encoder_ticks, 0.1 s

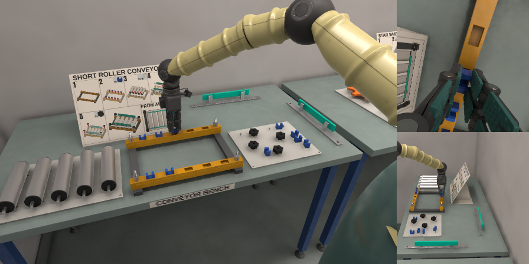R joints 116 1 34 65 -36 -60 -44, 919 26 80, 0 0 -100, -98 19 0, 15. Torso joints 605. Base. Camera 67 340 659, 74 -37 -56, -45 -89 -2
3363,2055,2435,2787,1642,1362,1552,15,605,0,0,2048

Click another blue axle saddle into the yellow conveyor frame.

3360,2053,2435,2783,1642,1361,1551,0,605,0,0,2048
